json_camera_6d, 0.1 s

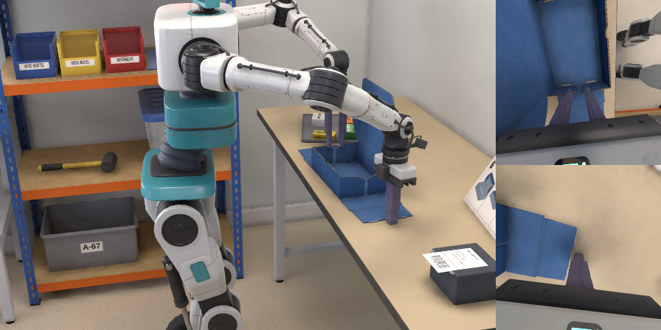R 378 142 1788, 3 93 37, 35 33 -88, 0. L 272 -70 2126, 3 92 39, -97 13 -22, 30. Base. Camera 857, -2 -92 -40
{"right": {"position": [0.378, 0.142, 1.788], "rotation": [0.936, -0.154, 0.317, 0.351, 0.333, -0.875], "gripper": 0.000}, "left": {"position": [0.272, -0.070, 2.126], "rotation": [0.252, 0.373, -0.893, -0.967, 0.129, -0.219], "gripper": 0.030}, "base": [0.000, 0.000, 0.000]}

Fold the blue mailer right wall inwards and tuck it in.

{"right": {"position": [0.377, 0.143, 1.798], "rotation": [0.935, -0.155, 0.319, 0.353, 0.331, -0.875], "gripper": 0.000}, "left": {"position": [0.270, -0.059, 2.132], "rotation": [0.252, 0.372, -0.893, -0.967, 0.119, -0.223], "gripper": 0.033}, "base": [0.000, 0.000, -0.001]}
